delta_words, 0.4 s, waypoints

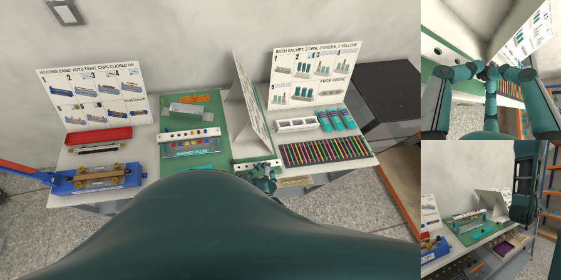R 219 724 269, 29 33 90, 87 -48 -11, 12, tips 0 -21 152, 3 1 145, -16 10 151. Base. Head -7 62. Camera 823, 0 88 47, 100 0 0

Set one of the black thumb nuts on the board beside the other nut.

R left 74 up 8 away 9 tipaway 1 tipleft 1 close 11t500512495i500500500m516491492
